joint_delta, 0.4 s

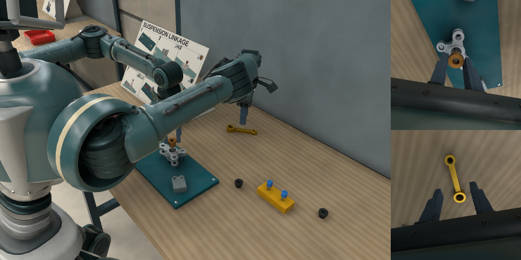R joints 99 18 -123 47 -63 75 90, 624 -212 69, 0 0 -100, -92 -38 0, 48. L joints 93 -6 -94 90 93 -86 140, 346 -123 103, 0 0 -100, -70 71 0, 27. Torso joints 389. Base. Camera -222 -638 687, 65 49 -59, 60 -80 -1

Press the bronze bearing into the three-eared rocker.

L492500492500492507501473 B500500500
